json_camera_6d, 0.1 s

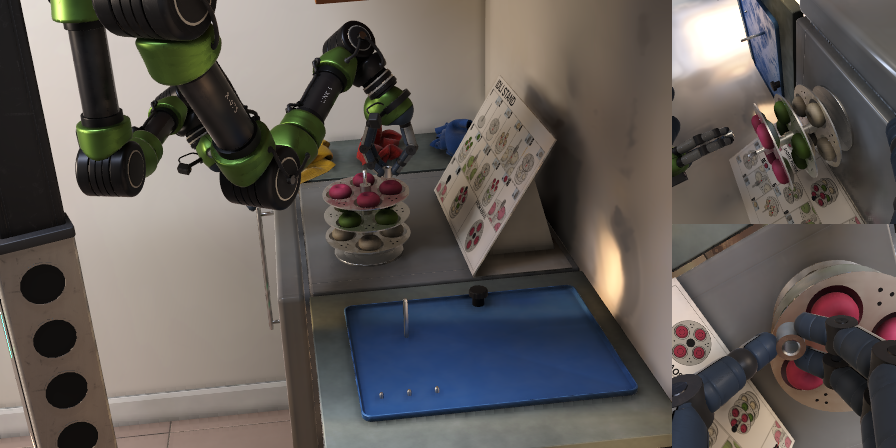R 100 -107 1726, 4 91 41, -96 -8 28, 9, tips 0 -12 146, 12 15 147, -12 13 146. L -193 -84 1902, 59 60 -54, 15 58 80, 126, tips 0 75 145, 12 -74 147, -12 -74 147. Base. Camera 1704, -7 -90 -42
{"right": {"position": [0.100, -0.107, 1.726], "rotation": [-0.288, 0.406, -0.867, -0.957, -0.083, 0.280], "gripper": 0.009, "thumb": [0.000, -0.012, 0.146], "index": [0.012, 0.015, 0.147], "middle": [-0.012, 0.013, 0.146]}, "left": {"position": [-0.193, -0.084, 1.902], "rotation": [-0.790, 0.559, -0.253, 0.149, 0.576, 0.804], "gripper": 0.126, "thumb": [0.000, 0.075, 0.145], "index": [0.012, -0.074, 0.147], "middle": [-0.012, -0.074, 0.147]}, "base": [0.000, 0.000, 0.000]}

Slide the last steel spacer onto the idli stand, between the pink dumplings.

{"right": {"position": [0.076, -0.124, 1.762], "rotation": [-0.270, 0.409, -0.872, -0.962, -0.078, 0.262], "gripper": 0.000, "thumb": [0.000, -0.008, 0.144], "index": [0.012, 0.010, 0.145], "middle": [-0.012, 0.010, 0.145]}, "left": {"position": [-0.193, -0.084, 1.902], "rotation": [-0.789, 0.560, -0.252, 0.150, 0.575, 0.804], "gripper": 0.126, "thumb": [0.000, 0.075, 0.145], "index": [0.012, -0.074, 0.147], "middle": [-0.012, -0.074, 0.147]}, "base": [0.000, 0.000, 0.000]}
